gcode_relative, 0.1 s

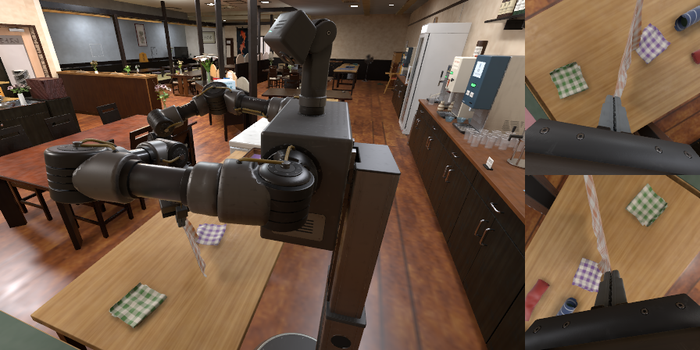R 593 -140 300, -19 22 -96, 74 67 0, 2. L 444 31 298, 20 -21 -96, -74 -67 0, 2. Base. Camera -2 654 841, 23 -86 -45, -97 -26 0

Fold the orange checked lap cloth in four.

T1 G91 G1 X1.1 Y-0.1 Z-0.5 A0.0 B0.0 C0.0 S5.1
T2 G91 G1 X1.1 Y-0.1 Z-0.3 A0.0 B0.0 C0.0 S0.0
M100 (base) 0.5 0.0 0.0
